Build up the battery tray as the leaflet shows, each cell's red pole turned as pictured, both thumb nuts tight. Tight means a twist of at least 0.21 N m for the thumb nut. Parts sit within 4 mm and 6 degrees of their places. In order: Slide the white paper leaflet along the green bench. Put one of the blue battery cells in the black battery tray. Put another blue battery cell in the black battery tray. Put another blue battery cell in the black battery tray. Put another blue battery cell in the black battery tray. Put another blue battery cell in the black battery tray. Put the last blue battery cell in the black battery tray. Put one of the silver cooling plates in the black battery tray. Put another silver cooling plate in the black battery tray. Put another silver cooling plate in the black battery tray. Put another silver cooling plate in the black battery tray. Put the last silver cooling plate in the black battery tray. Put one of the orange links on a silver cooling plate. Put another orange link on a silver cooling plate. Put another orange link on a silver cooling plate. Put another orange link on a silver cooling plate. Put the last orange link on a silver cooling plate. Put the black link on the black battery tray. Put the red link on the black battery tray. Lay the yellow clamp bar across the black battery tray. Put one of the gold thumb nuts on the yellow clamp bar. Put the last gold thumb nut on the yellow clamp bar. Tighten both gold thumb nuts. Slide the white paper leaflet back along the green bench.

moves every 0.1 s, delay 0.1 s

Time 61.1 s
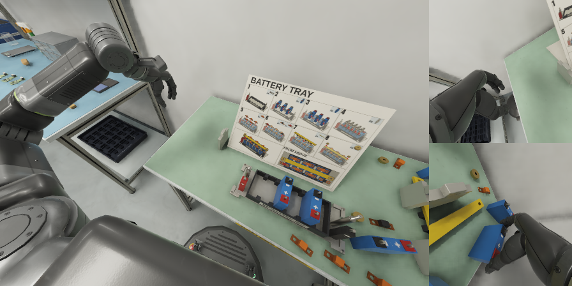C552 R700617280537593491524501597096t515486622i523603625m506597625r490540566l479539559e640551196 L466572360496600498466497406036t515479624i524428625m506428626r490460566l479461559e390555302 E520548

R500483500t501535505i500485503m500486499r500500497l500500497
R500469500t501545503i499480504m500479499l501500497
R497457500m500480499r500500497
R492453500499500500500t501536497i499482500m500486498r500500497l501501498
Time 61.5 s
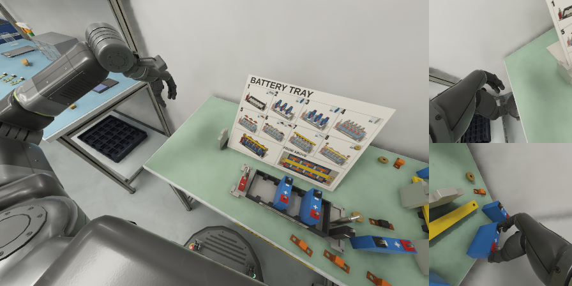C552 R700608280536593490524501597054t516516628i523588629m506582624r490540563l479539557e639551195 L466571360496600498466497406036t515479624i524428625m506428626r490460566l479461559e390555302 E520548

R480457503497500500500t502528488i499469490m499478495l501501498
R466465506495500501500t503526484i499472490m499475493r500500497l500500498
R454474508494501501500t499498501i502527498m500503503r500500505l500499505
R448483508494501502500t498484507i502533503m501507505
